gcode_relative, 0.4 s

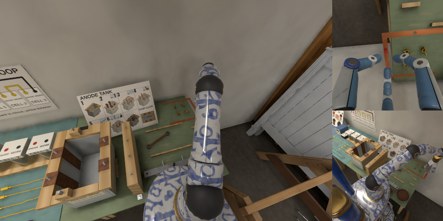R 590 -289 117, -1 1 -100, 58 82 0, 28, tips 0 -23 145, 19 11 145, -19 11 145. Base. Camera 16 128 773, 64 -19 -74, -29 -96 0

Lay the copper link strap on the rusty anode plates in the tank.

G91 G1 X6.7 Y-5.7 Z-51.8 A0.0 B0.0 C0.0 S31.6
M100 (thumb) 0.0 1.0 0.5
M100 (index) 1.6 0.8 1.0
M100 (middle) -0.6 0.8 1.1
